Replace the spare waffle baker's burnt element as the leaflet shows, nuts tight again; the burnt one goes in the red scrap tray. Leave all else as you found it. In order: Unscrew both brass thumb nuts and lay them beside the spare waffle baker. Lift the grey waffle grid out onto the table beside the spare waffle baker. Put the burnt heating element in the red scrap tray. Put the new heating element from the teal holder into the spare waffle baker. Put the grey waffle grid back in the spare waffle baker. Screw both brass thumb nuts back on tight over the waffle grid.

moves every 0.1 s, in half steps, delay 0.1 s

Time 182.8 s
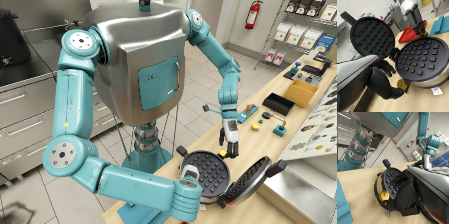C542 R523643316502600506539494592047t515516624i521578626m504578626e449588308 L567643356501600493481507598047t515484624i521423625m504423625e586601452

hold
R492476498496520502500t500497500i500503500m500503499 L500476508504510500500t500503500i500497500m500497500
R482450496494538504500t500492500i500509500m500508499 L502452518508522500500t500508500i500491500m500491500
R468432495492546504500t500486500i500514500m500513500 L507434530510532500500t500513500i500486500m500486500
R458426495494544504500t501485500i500515500m500515500e418458484 L513430540508538502500t500515500i500485500m500485500
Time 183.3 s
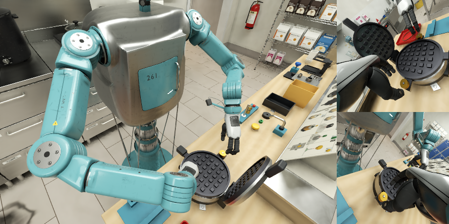C542 R519635315501600501558499581062t515509624i521586625m504585625e438585306 L568635359501600498495502600062t515491624i521414625m504414625e591595453

R450428491498536502500e420454488 L521432550506542502500
R448438487500526500500 L523438555504544502500
R454452485500518500500 L521450548500538502500
R464466489500512500500 L517464534500528500500
R480482494 L510482518500514500500
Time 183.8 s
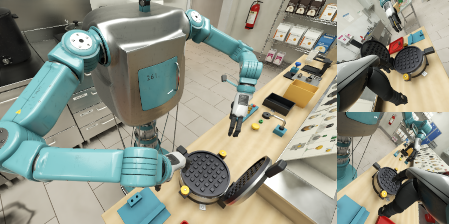C542 R507620312500600499576500566083t515498624i521596625m504596625e421575305 L572620371500600499529500596083t515502624i521405625m504405625e598582463

L504494506
hold
hold
hold
hold
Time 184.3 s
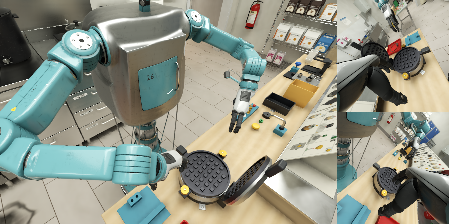C542 R506619312500600499576500565083t515498624i521596625m504596625e420575305 L573619372500600499531501595083t515502624i521405625m504405625e598581464

hold
hold
hold
hold
hold
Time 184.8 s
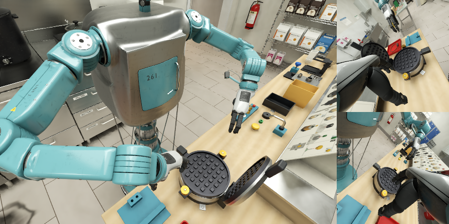C542 R506619312500600499576500565083t515498624i521596625m504596625e420575305 L573619372500600499531501595083t515502624i521405625m504405625e598581464

done
